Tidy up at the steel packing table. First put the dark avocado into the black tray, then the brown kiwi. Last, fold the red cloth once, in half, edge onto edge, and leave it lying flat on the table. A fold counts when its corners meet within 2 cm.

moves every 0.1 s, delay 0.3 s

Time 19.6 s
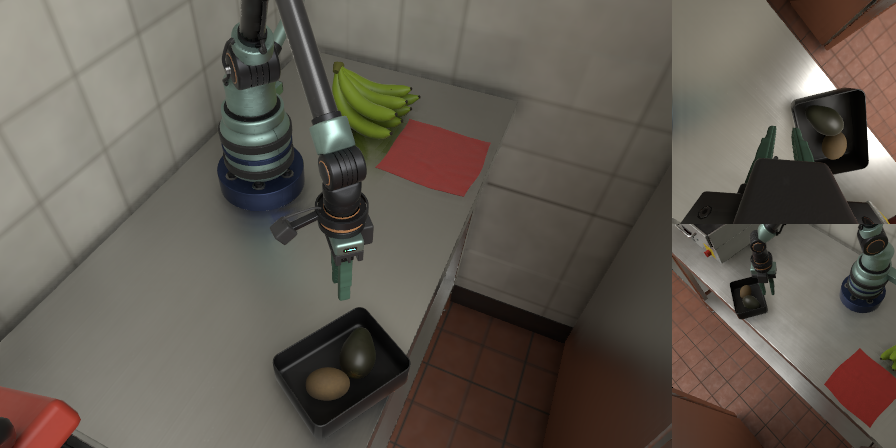C547 R504667377500600499531499405022

R514502560501484500500
R514502559500485500500
R514502559501485501500
R515502559502484503500
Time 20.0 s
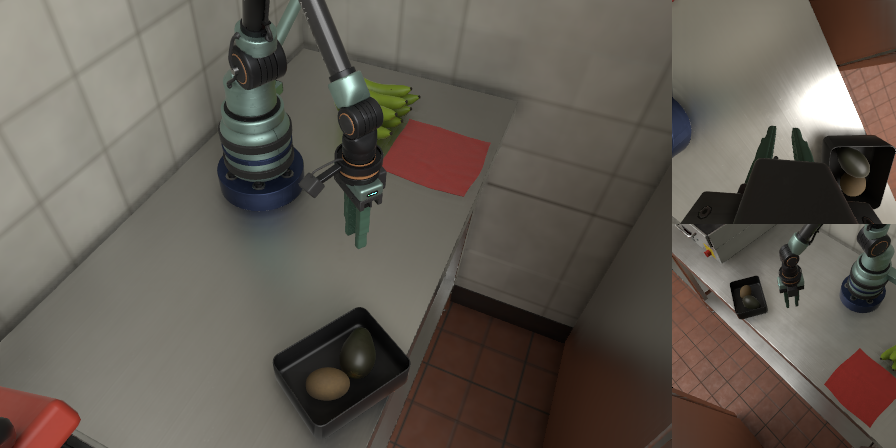C547 R510668403500600500552499415022

R515502559502485504500
R514501559501486504500
R513502558500486503500
R513504556499487500500
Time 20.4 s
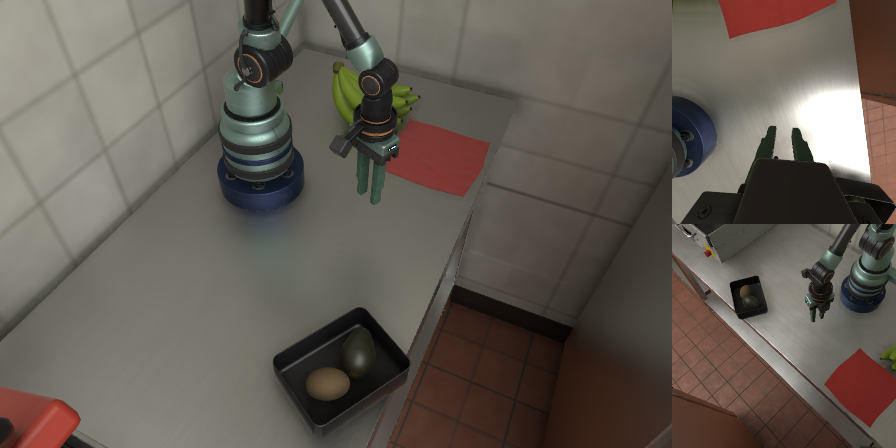C547 R517669429497600501570503429022

R514508554499488497500
R513519548499489496500
R511530541500491496500
R508531530500493498500
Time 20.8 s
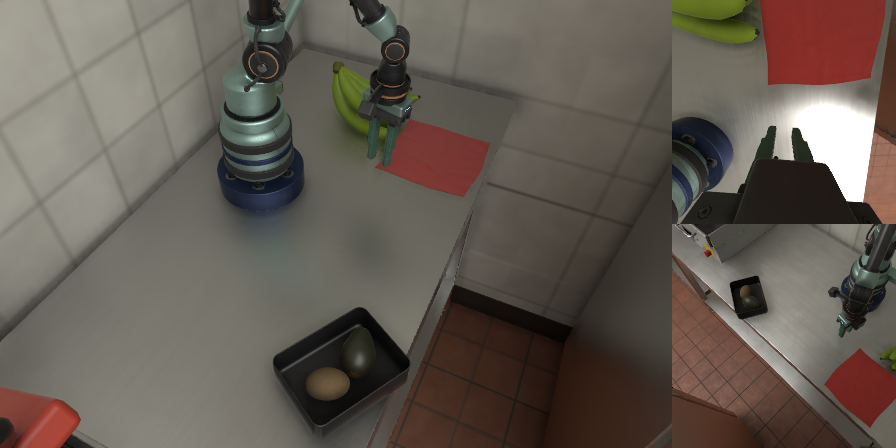C547 R524671455497600500583503444022

R506525518500496499500
R503515509500498499500
R502505503
R501501501
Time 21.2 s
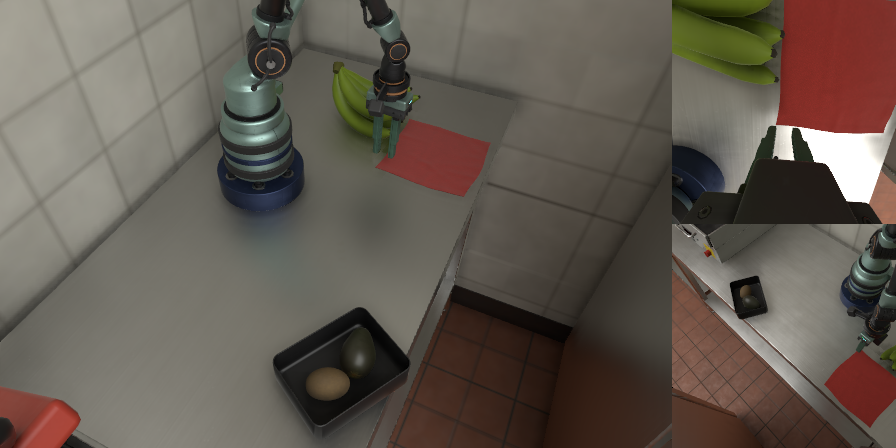C547 R527683468499600500588501453022

hold
hold
hold
R500508500
R500516501
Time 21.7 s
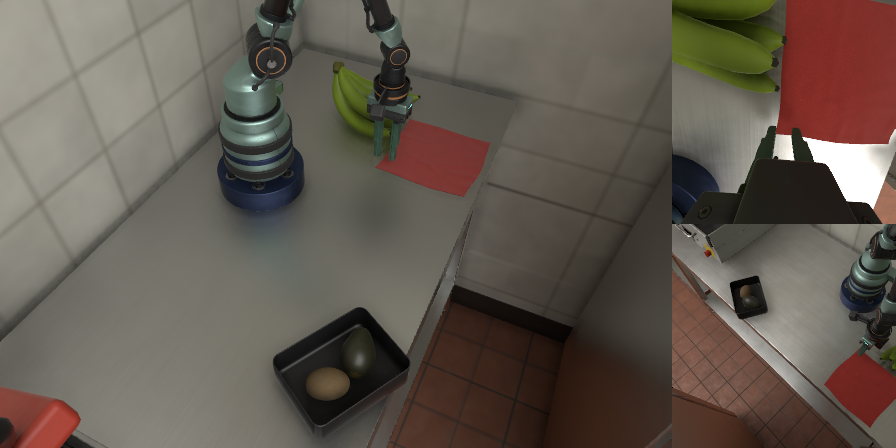C547 R528684469500600500589500454022

R500517501
R500513501
R500507501
R500501500
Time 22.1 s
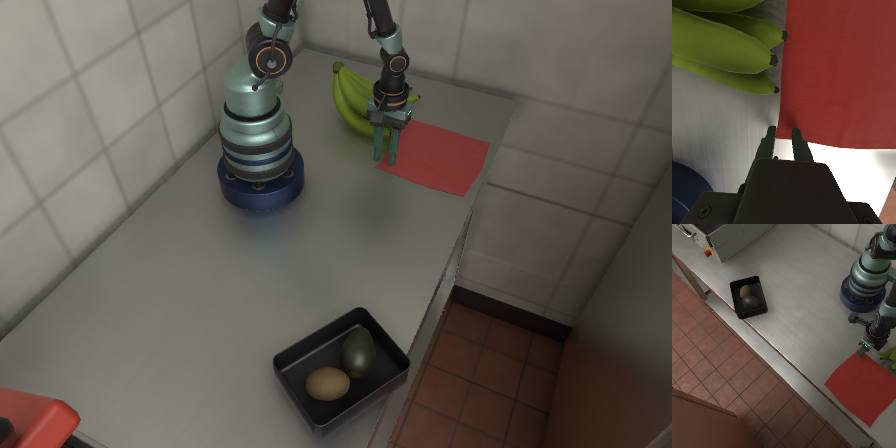C547 R528689469500600500589500454022

R500501500
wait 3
R500502500
R500503500
hold
hold
R500503500500500500492
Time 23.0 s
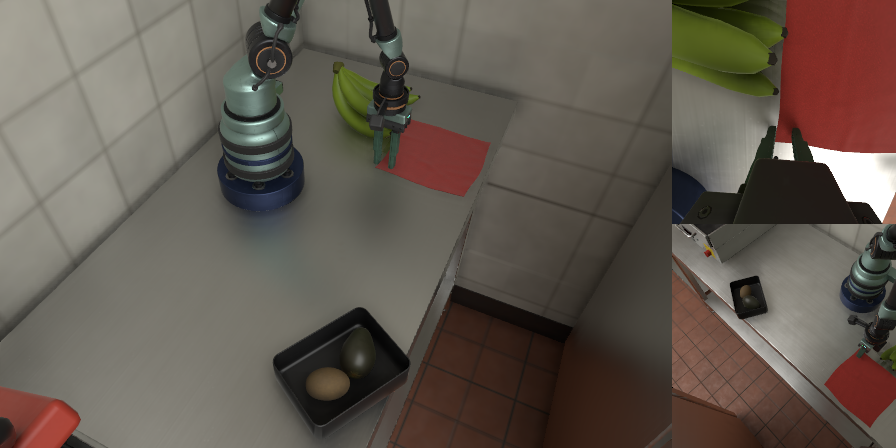C547 R528690470500600500589500454022

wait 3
R499503500500500500494
hold
R499503500500500501497
hold
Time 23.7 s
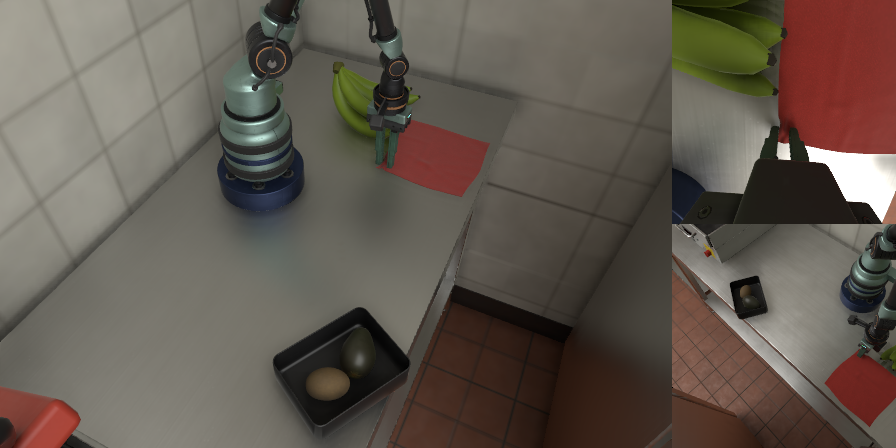C547 R528690470500600500589500454008

R499503500500500500497
hold
hold
hold
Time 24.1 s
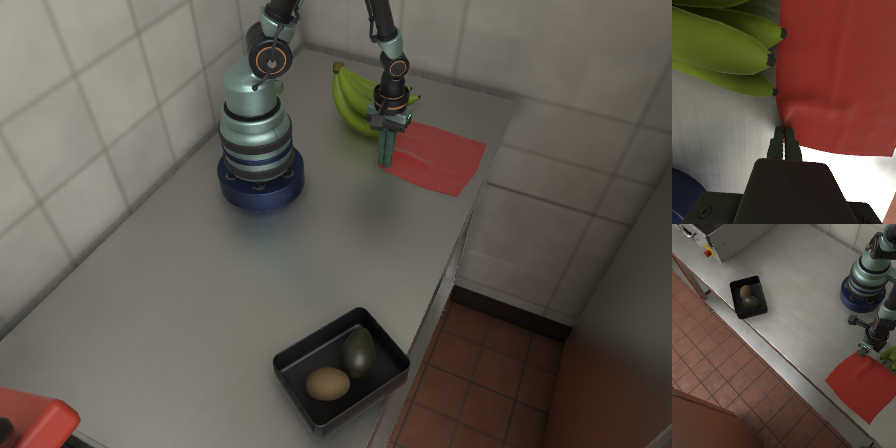C547 R528690470500600500589500454002

R506496500500503501500
R513489501500507501500
R521482502500511500500
R526479502500513499500
R532480504500513500500
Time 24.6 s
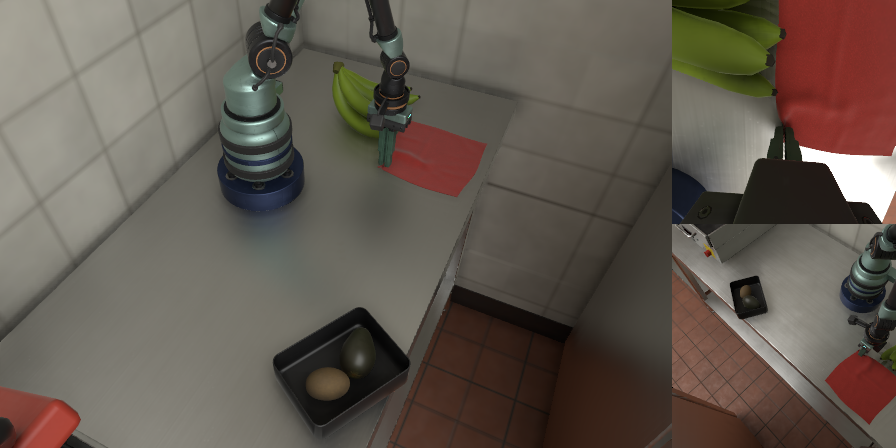C547 R530689470500600500587500451002

R537484507500511500500
R541493508500509500500
R543500506500507499500
R538501492500505499500
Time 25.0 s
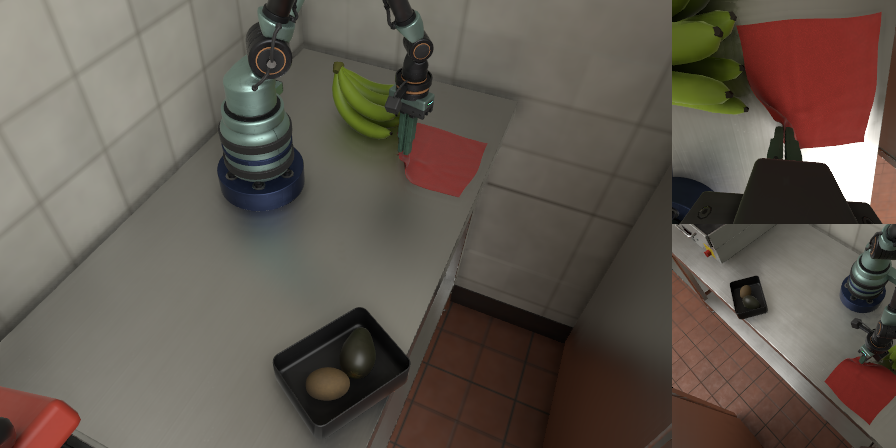C547 R542680471500600500577500436002

R530500477500504499500
R519500469500501499500
R509500467500498500500
R501502472500493500500
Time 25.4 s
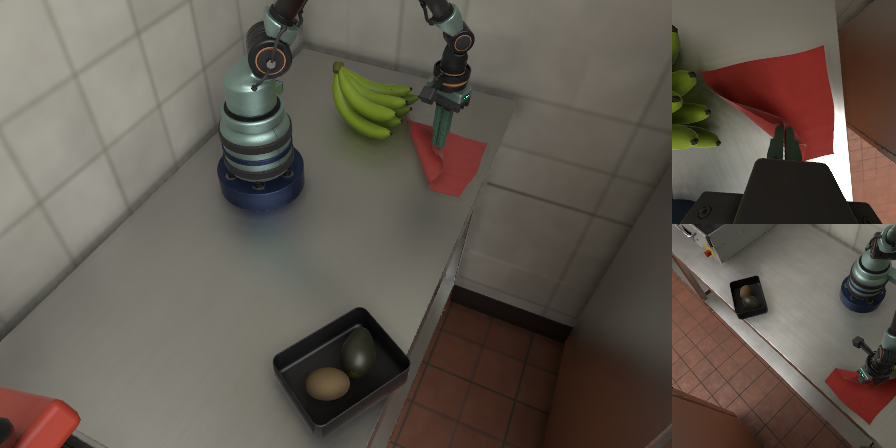C547 R559679470500600500570500429002

R497503480500489500500
R497503489500492500500
R499501496
hold
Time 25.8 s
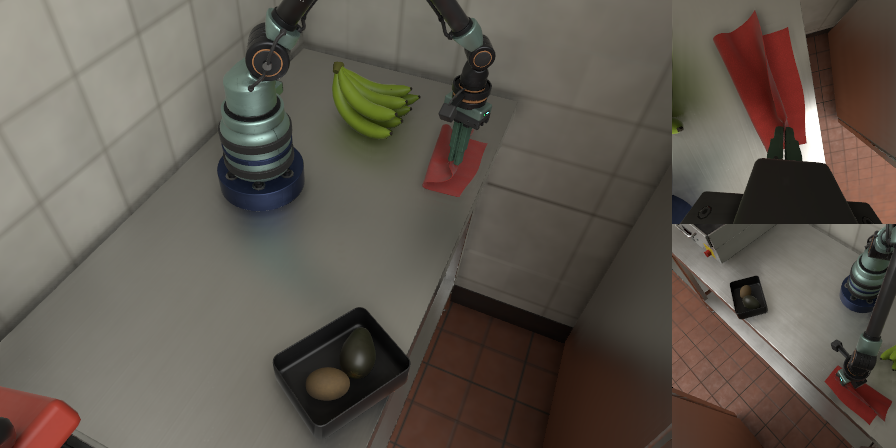C547 R562680457500600500574500433002

R500500500
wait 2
R501508497500498500500
R502515494500495500500
R502518494500494499500
